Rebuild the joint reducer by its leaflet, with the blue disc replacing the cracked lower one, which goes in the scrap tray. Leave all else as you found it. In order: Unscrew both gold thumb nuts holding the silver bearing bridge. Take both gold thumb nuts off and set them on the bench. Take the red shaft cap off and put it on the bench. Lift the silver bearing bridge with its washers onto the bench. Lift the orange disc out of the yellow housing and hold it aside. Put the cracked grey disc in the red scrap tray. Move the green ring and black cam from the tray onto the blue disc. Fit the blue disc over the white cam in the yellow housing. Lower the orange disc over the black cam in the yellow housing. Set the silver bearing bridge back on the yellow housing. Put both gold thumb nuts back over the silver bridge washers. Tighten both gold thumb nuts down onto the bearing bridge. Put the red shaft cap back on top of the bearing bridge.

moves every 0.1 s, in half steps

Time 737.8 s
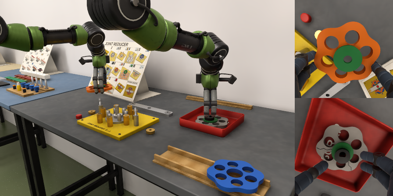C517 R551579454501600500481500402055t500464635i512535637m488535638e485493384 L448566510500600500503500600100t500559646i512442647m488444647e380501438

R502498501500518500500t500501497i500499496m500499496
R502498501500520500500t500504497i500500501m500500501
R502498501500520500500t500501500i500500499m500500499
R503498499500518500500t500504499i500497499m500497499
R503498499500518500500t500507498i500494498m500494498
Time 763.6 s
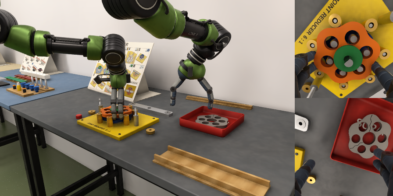C517 R535570454500600501596500471112t500435645i512564647m488564647e492488392 L472578463497600499502501600100t500559646i512441646m488444646e390500434

L494502499500500500500
L496504500502500497500
L497502498
hold
hold
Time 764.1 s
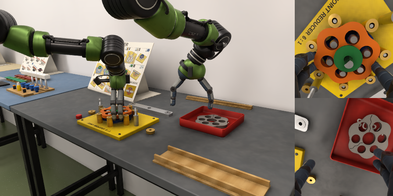C517 R535570454500600501596500471112t500435645i512564647m488564647e492488392 L472578463498600500502500600100t500559646i512441646m488444646e389500434

hold
L498504499
L498510499502500501500
hold
L498504499503500499500
hold
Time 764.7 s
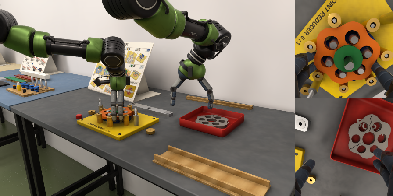C517 R535570454500600501596500471112t500435645i512564647m488564647e492488392 L472579463498600500502500600100t500559646i512441646m488444646e390500434

L498502499
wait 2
Rt500504500i500497500m500496500 Lt500486501i500511501m500512501
Rt500512500i500489500m500488500 L498500499t500495501i500504501m500504501
Rt500512500 Lt500501500i500499500m500499500
Rt500512500i500489500m500488500 L498496499t500502500i500498500m500498500
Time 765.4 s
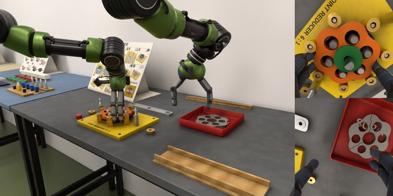C517 R535570454500600501596500471094t500444646i512556647m488555647e492488392 L472579463498600501502499600102t500560645i512440646m488442646e390500434

Rt500512500i500489500m500488500 L498480499t500503500i500497500m500497500
Rt500512500i500489500m500488500 L498456499t500504500i500496500m500496500
Rt500512500i500489500m500488500 L499432502500502500500t500504500i500496500m500494500
Rt500512500i500489500m500488500 L501420510500506500500t500502500i500498500m500496500
Rt500512500i500488500m500488500 L512428539500518500500
